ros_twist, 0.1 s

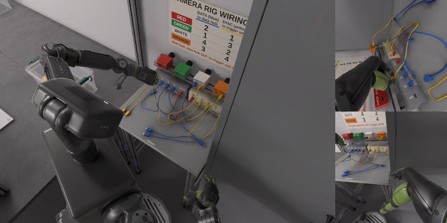R 312 -144 136, -14 61 -78, 98 22 0, 96, tips 15 -12 123, 21 106 124, 4 106 125, -13 107 122, -28 104 102. L 467 438 136, 67 26 -69, -35 94 1, 1, tips 12 -35 124, 16 -57 126, 6 -45 63, -10 -43 56, -22 -41 51. Base. Camera 61 -356 1085, 30 50 -81, 85 -53 -1

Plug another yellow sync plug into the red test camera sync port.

right_twist: {linear: {x: -0.003, y: -0.002, z: 0.000}, angular: {x: 0.00, y: 0.00, z: 0.00}}
right_gripper: {position: 0.096}
right_thumb: {thumb_x: 0.000, thumb_y: 0.000, thumb_z: 0.000}
right_index: {index_x: 0.000, index_y: 0.000, index_z: 0.000}
right_middle: {middle_x: 0.000, middle_y: 0.000, middle_z: 0.000}
right_ring: {ring_x: 0.000, ring_y: 0.000, ring_z: 0.000}
right_little: {little_x: 0.000, little_y: 0.000, little_z: 0.000}
left_twist: {linear: {x: 0.063, y: 0.023, z: 0.119}, angular: {x: -0.03, y: 0.01, z: 0.06}}
left_gripper: {position: 0.000}
left_thumb: {thumb_x: 0.000, thumb_y: 0.000, thumb_z: 0.000}
left_index: {index_x: 0.000, index_y: 0.000, index_z: 0.000}
left_middle: {middle_x: 0.000, middle_y: 0.000, middle_z: 0.000}
left_ring: {ring_x: 0.000, ring_y: 0.000, ring_z: 0.000}
left_little: {little_x: 0.000, little_y: 0.000, little_z: 0.000}
cmd_vel: {linear: {x: 0.000, y: 0.000}, angular: {z: 0.00}}
